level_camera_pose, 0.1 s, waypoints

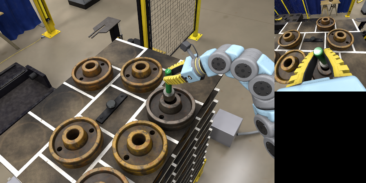R 50 594 620, -72 59 37, 38 -12 92, 19. Camera 1969, -8 73 68, 99 11 0
R512649405428559537538488592019

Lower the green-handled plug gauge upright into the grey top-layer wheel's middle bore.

R514649404429559537538488592005
